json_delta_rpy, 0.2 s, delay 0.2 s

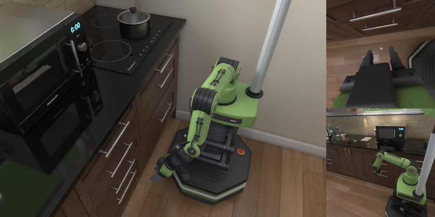R 454 -191 98, 12 -54 -83, -99 -7 -10, 48. Camera 1022 69 1142, -66 -26 -70, -36 93 -1

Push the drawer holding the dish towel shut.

{"arm": {"position": {"x": 0.6, "y": 0.0, "z": 0.0}, "rotation": {"roll": 0.4, "pitch": 0.2, "yaw": -0.1}, "grip": 0.99}}
